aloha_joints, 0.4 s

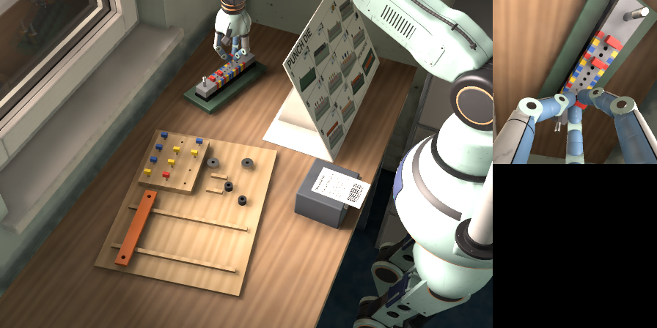R joints 20 63 56 1 57 -4, 622 -230 93, 0 0 -100, 96 -29 0, 4, tips 0 -7 146, 11 6 146, -9 5 147. Torso joints 322. Base. Camera 85 963 1149, 25 -61 -75, -92 -40 1
[0.350, 1.107, 0.981, 0.024, 0.996, -0.069, 0.03, 0.000, -0.007, 0.146, 0.011, 0.006, 0.146, -0.009, 0.005, 0.147, 0.322, 0.000, 0.000, 0.000]

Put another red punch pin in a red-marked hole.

[0.349, 1.121, 0.979, 0.024, 0.983, -0.069, 0.00, 0.000, -0.006, 0.146, 0.002, 0.005, 0.142, 0.000, 0.004, 0.142, 0.322, 0.000, 0.000, 0.000]
